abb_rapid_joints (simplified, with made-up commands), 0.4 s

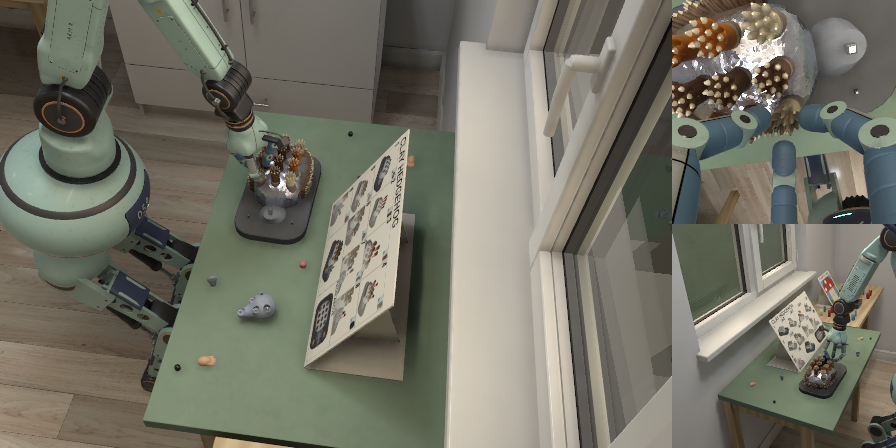R joints -3 4 140 20 18 121, 309 46 123, 14 12 -98, -72 -67 -19, 22, tips 0 -19 146, 18 10 146, -15 9 145. Torso joints 205. Base. Camera 587 -961 1210, -6 62 -78, 99 13 2
MoveAbsJ [-2.9,4.2,140.4,20.2,17.7,121.0], v10, fine, tool0;
g_MoveTo 21.9;
Set_thumb [0.0,-18.9,146.2];
Set_index [17.9,9.7,145.7];
Set_middle [-15.2,8.8,145.5];
Set_torso [205.3];
Set_base [0.0,0.0,0.0];

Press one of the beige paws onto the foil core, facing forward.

MoveAbsJ [-3.1,-0.7,138.9,14.9,23.8,126.8], v100, fine, tool0;
g_MoveTo 25.9;
Set_thumb [0.0,-20.5,146.2];
Set_index [18.0,10.2,146.8];
Set_middle [-17.8,10.0,146.0];
Set_base [0.1,-0.2,0.0];
